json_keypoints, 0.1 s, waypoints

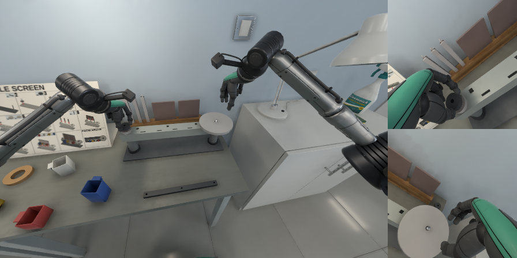R 594 -205 242, 0 0 -100, 100 -2 0, 42, tips 15 18 124, 24 76 125, 6 76 125, -10 40 66, -21 39 60. L 599 193 160, 0 0 -100, -100 2 0, 8, tips 1 -32 124, 29 -65 126, 7 -45 69, -10 -41 62, -22 -41 57. Base. Head -8 30. Camera 178 -13 493, 74 -12 -66, -14 -99 3
{"right": {"points": [594.0, -205.1, 362.4, 562.8, -204.4, 242.4, 625.2, -205.6, 242.4], "thumb": [15.3, 18.2, 123.9], "index": [23.6, 75.6, 125.3], "middle": [6.3, 75.5, 125.4], "ring": [-10.3, 40.2, 65.8], "little": [-21.4, 38.7, 60.0]}, "left": {"points": [598.7, 193.0, 279.6, 584.6, 193.4, 159.6, 612.8, 192.9, 159.6], "thumb": [0.6, -31.5, 124.4], "index": [28.5, -64.9, 125.5], "middle": [6.6, -44.5, 69.2], "ring": [-9.6, -41.2, 62.5], "little": [-21.6, -40.7, 56.7]}, "base": [0.0, 0.0, 0.000], "head": [-0.139, 0.524]}

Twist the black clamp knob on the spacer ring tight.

{"right": {"points": [594.4, -204.9, 362.3, 563.1, -204.2, 242.3, 625.5, -205.4, 242.3], "thumb": [15.4, 18.1, 123.9], "index": [23.8, 75.9, 125.3], "middle": [7.0, 75.5, 125.2], "ring": [-10.3, 40.1, 65.7], "little": [-21.2, 38.7, 60.0]}, "left": {"points": [599.8, 194.8, 279.4, 587.8, 193.7, 159.5, 611.0, 193.2, 159.4], "thumb": [-3.3, -34.0, 124.4], "index": [33.0, -63.9, 125.5], "middle": [6.6, -44.6, 68.6], "little": [-21.4, -40.7, 56.3]}, "base": [0.1, -0.4, 0.000]}
